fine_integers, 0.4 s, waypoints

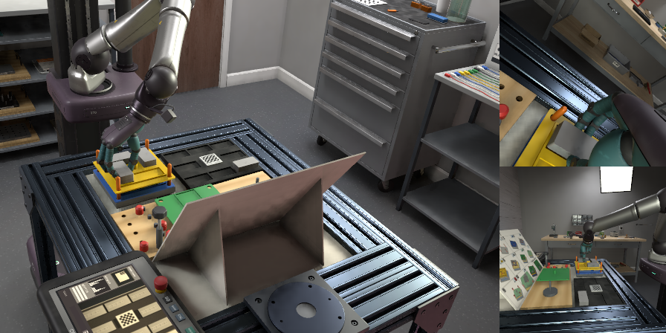R 545 -84 923, 1 -1 -100, 3 -100 1, 28, tips 15 24 124, 24 67 125, 6 68 125, -10 43 56, -22 42 51. Base. Camera 1597 -443 1643, -69 49 -53, 53 84 9
54483,-8367,92289,31304,393,202,2820,1514,2448,12401,2404,6740,12537,586,6796,12469,-972,4341,5553,-2166,4153,5073,0,0,0

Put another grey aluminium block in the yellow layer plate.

54465,-8234,92145,31304,392,202,1327,1794,5257,11437,2195,5152,12042,542,5601,12003,-986,4284,5562,-2111,4106,5126,3,12,5
